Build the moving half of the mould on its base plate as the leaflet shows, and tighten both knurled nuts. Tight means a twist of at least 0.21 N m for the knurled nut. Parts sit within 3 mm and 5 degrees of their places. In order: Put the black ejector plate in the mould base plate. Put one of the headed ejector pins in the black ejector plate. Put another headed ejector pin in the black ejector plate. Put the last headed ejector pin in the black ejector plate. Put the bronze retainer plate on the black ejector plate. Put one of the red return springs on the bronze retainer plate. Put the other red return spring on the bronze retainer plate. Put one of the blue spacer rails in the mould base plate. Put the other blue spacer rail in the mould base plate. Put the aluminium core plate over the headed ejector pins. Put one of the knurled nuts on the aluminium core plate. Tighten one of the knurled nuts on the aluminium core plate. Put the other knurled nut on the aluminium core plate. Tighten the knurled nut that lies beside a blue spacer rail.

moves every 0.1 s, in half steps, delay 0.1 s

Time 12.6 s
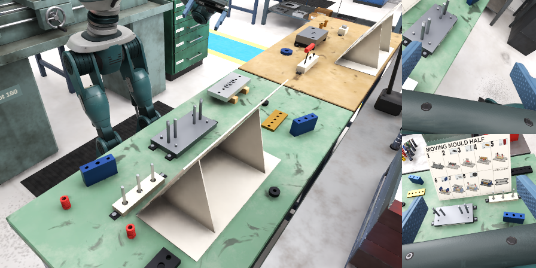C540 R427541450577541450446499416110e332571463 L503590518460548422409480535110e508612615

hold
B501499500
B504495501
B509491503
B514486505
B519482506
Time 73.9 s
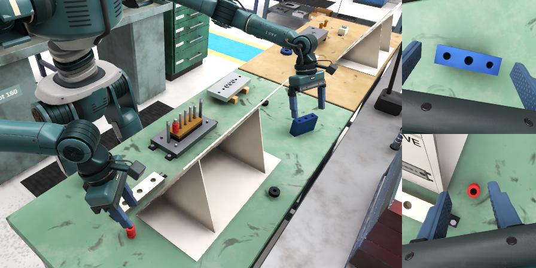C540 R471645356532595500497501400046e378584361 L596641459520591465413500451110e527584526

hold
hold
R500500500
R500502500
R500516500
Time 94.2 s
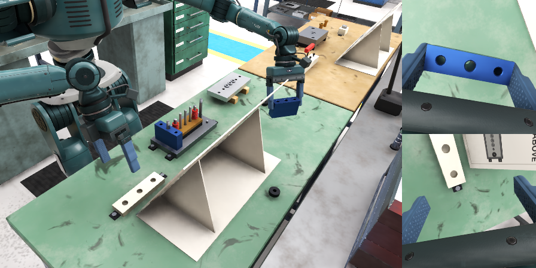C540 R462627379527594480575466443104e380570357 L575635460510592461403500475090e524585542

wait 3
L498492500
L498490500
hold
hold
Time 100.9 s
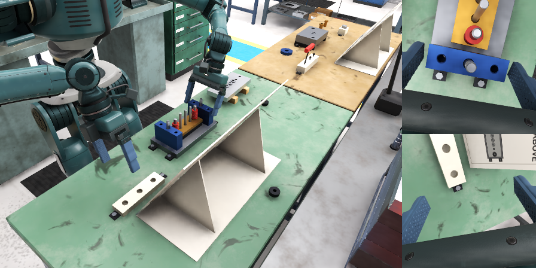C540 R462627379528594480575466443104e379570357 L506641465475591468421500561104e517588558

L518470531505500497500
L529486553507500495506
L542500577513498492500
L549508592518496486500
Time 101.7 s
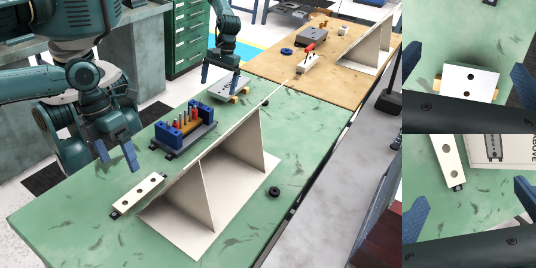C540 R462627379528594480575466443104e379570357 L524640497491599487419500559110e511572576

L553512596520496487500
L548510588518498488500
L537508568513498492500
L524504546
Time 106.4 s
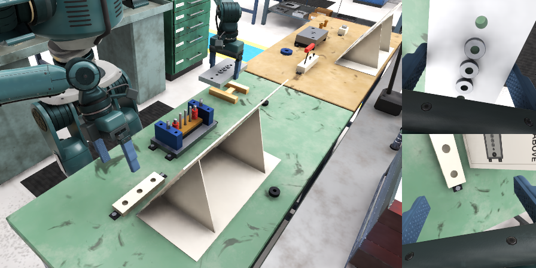C540 R462627379528594480575466443104e379570357 L525631499500600500419500558090e514574571

L445492405
L443498405
L443500405498502500500
L443498405
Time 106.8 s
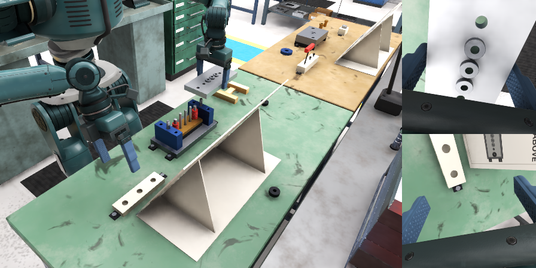C540 R462627379527594480575466443104e380570357 L513630479500600501419500559090e522586550

L443498405e518528389
L445498407500502502500e516506389
L448498412e509500396
L456498427498502500500e504494414
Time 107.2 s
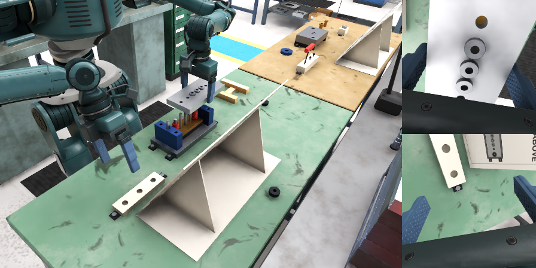C540 R462627379528594480575466443104e380570357 L501631459500600501420499560090e525589527

L467498447e505486440
L484494471e505486468
Le501492490
hold
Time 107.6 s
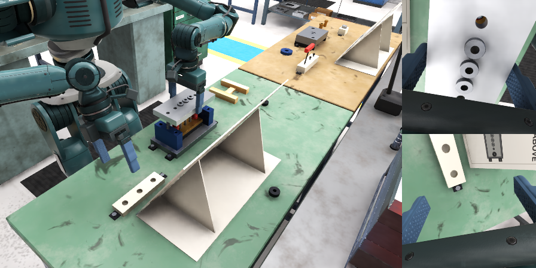C540 R462627379528594480575466443104e380570357 L495631449500600500420500560090e525587518

L500496502
hold
L500500502
L502506502500502500500
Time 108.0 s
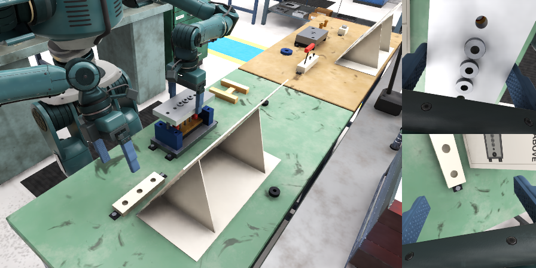C540 R462627379528594480575466443104e379570357 L495631450500600500420500560090e525588518

L502510502
L502510500
L500508500
L498508500
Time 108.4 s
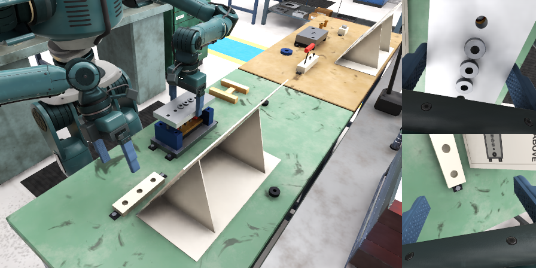C540 R462627379528594480575466443104e379570357 L496635450500600500421500561090e524589519

L500510500
L500508500
L500502500
hold
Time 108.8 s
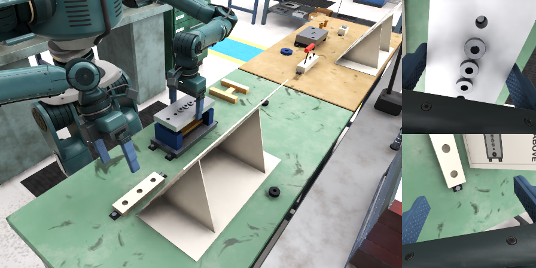C540 R462627379528594480575466443104e379570357 L496637450500600500421500561090e524590519

hold
L500506500
L500514500
L500518500
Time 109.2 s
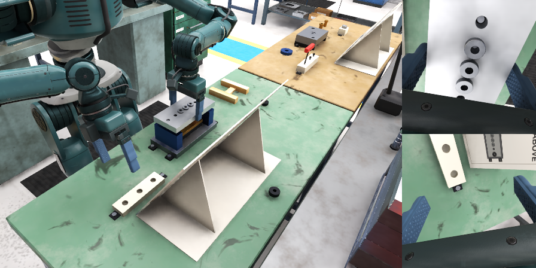C540 R462627379528594480575466443104e379570357 L495640450500600500421500561090e524591520

L500510500
L500502500
hold
hold
L500506500500500500516
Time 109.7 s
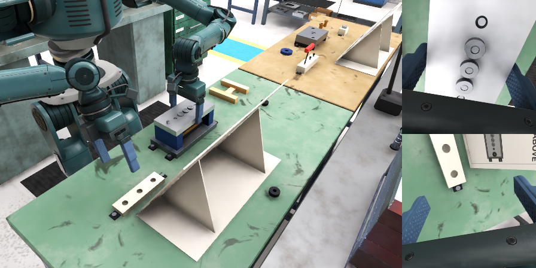C540 R462627379528594480575466443104e379570357 L495641450500600500421500561090e523591520

hold
hold
hold
L500492502
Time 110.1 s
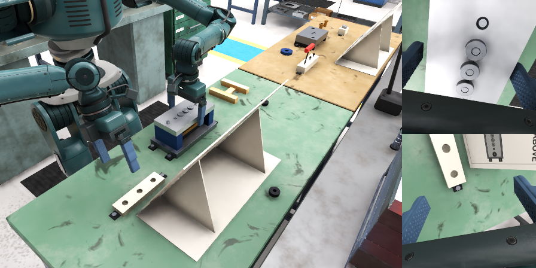C540 R462627379528594480575466443104e379570357 L496642450500600500421500561106e523591520

L500474502
L502454502
L506440503
L517440510500494500460
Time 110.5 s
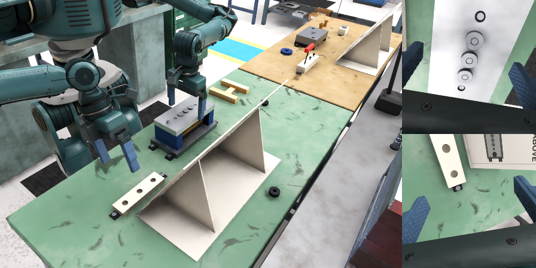C540 R462627379528594480575466443104e379570357 L496633450500600500421500561106e525588520

L531448521500484500460
L548468533500470500460
L559486541500456500462
L564504546502448500500
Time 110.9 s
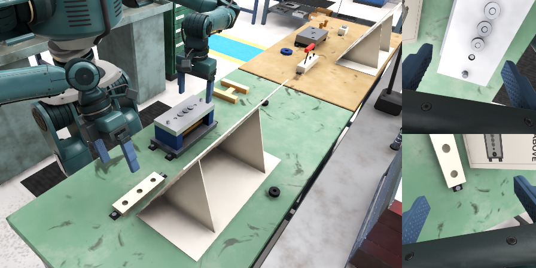C540 R462627379528594480575466443104e379570357 L506625457500600499410500543076e527583528

L566514546502444500500
L566520546500442500500
L566524546500440500500
L566526546500442500500
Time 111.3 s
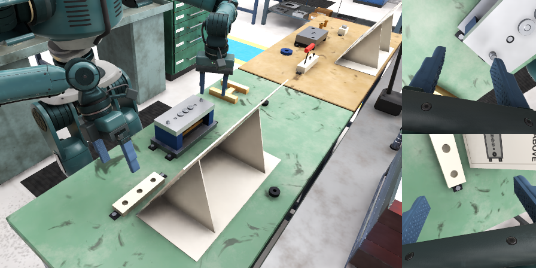C540 R462627379528594480575466443104e379570357 L520629466500600500400500501056e525583541

L566526544500442500500
L566526544500442498500
L564524546500442498500
L564524546500442500500
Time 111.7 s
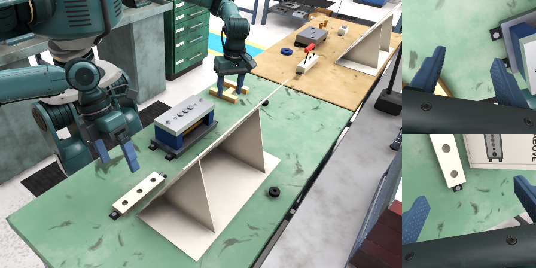C540 R462627379528594480575466443104e379570357 L534635476500600500409500458056e523582550

L564526546500442500500
L564526544500442498500
L566524546500442498500
L566524546500442500500
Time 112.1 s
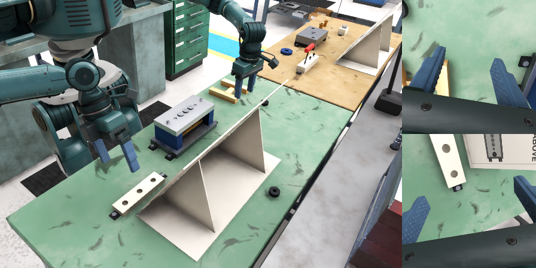C540 R462627379528594480575466443104e379570357 L548640485500600500436500423056e521582555

L564524546500442500500
L564526544500446498500
L564526544500450498500
L555522538500464500500
